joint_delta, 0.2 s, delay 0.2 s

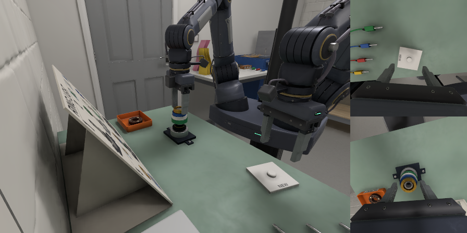R joints -42 33 -33 94 -3 63 31, 464 -117 995, -1 -1 -100, 28 96 -1, 62. L joints -11 22 -4 102 -22 61 -2, 444 204 980, 0 0 -100, -35 -94 0, 75. Torso joints 503. Base. Camera 875 302 1223, -62 -67 -41, -73 68 0

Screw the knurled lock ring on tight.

R510495515501489500446500 B500500500
